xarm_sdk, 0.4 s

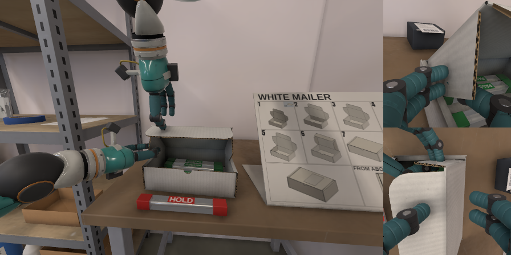R 537 -37 196, 46 -14 -88, 83 -28 48, 43, tips 0 -28 144, 12 33 146, -12 32 146. L 580 -1 94, 68 -71 -16, -70 -70 12, 0, tips 0 9 145, 12 -6 145, -12 -8 146. Base. Head -14 12. Camera 195 -23 243, 95 -24 -21, -24 -97 0
right.set_servo_cartesian([536.8, -36.6, 195.8, 151.1, -0.4, 71.8])
right.set_gripper_position(291)
right.move_thumb(0.0, -27.6, 143.5)
right.move_index(11.5, 32.7, 146.3)
right.move_middle(-11.5, 32.5, 146.4)
left.set_servo_cartesian([579.7, -0.9, 93.5, 142.2, -78.4, -7.8])
left.set_gripper_position(0)
left.move_thumb(0.0, 8.5, 145.0)
left.move_index(11.5, -6.2, 145.5)
left.move_middle(-11.5, -8.3, 146.1)
base.move(0.0, 0.0, 0.0)
head.move(-14.2, 12.2)

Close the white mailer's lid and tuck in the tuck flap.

right.set_servo_cartesian([550.1, -41.9, 165.3, 161.8, 0.2, 71.7])
right.set_gripper_position(391)
right.move_thumb(0.0, -42.6, 146.8)
right.move_index(11.5, 33.3, 146.2)
right.move_middle(-11.5, 33.1, 146.2)
left.set_servo_cartesian([579.7, -1.2, 97.6, 140.5, -78.5, -6.6])
left.set_gripper_position(3)
left.move_thumb(0.0, -16.6, 129.5)
left.move_index(11.5, 11.4, 136.4)
left.move_middle(-11.5, 9.2, 137.7)
base.move(0.3, -0.1, 0.0)
head.move(-14.2, 12.3)
